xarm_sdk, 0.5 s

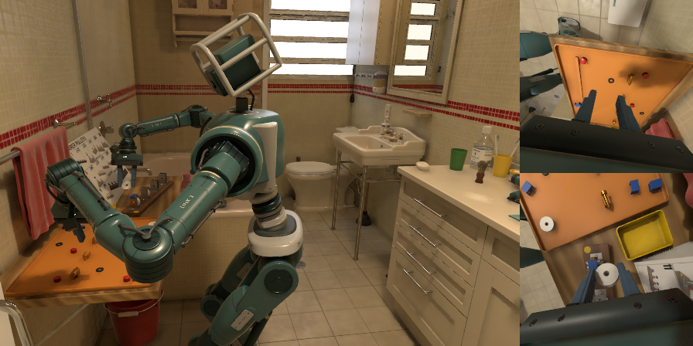R 503 -236 115, 0 30 -95, 100 2 1, 39. L 399 263 147, 2 -36 -93, 100 7 0, 36. Base. Camera -60 1086 590, 3 -95 -30, -100 -3 2
right.set_servo_cartesian([503.3, -235.5, 114.6, 179.6, -17.4, 91.5])
right.set_gripper_position(300)
left.set_servo_cartesian([399.5, 263.5, 146.6, -179.9, 21.4, 94.1])
left.set_gripper_position(278)
base.move(0.0, 0.0, 0.0)

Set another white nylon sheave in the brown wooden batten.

right.set_servo_cartesian([474.2, -352.7, 126.6, 180.0, 1.1, 87.1])
right.set_gripper_position(271)
left.set_servo_cartesian([399.7, 263.7, 146.7, -179.9, 21.3, 94.1])
